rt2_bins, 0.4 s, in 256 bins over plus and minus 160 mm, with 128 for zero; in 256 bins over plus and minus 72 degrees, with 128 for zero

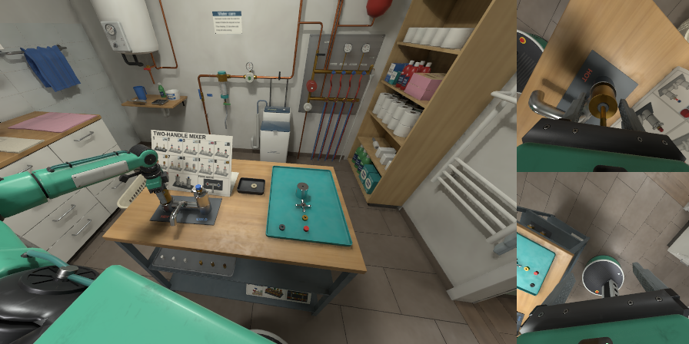R 421 -421 1142, 0 0 -100, -57 -82 0, 110. L 468 595 915, 0 0 -100, 75 66 0, 62. Base. Camera 133 30 1482, 71 26 -65, 35 -94 0

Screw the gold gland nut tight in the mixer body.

0 128 128 128 128 128 128 0 128 128 128 128 128 161 110 128 128 128
